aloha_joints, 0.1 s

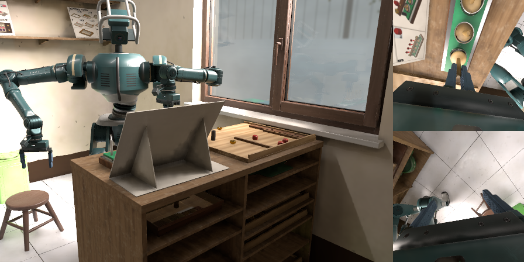R joints 47 83 -90 118 -118 56 -137, 281 -380 683, 0 0 -100, 0 -100 0, 110. L joints 88 54 -82 110 -89 96 1, 430 233 928, 0 -1 -100, -82 -58 0, 11. Torso joints 332. Base. Camera 1866 144 1244, -96 14 -25, 15 99 2
[1.531, 0.948, -1.424, 1.924, -1.550, 1.682, 0.020, 0.10, 0.817, 1.450, -1.566, 2.053, -2.057, 0.976, -2.386, 1.00, 0.332, 0.000, 0.000, 0.000]

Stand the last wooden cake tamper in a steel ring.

[1.522, 0.948, -1.428, 1.925, -1.559, 1.673, 0.020, 0.07, 0.817, 1.449, -1.566, 2.053, -2.057, 0.976, -2.386, 1.00, 0.332, 0.000, 0.000, 0.000]
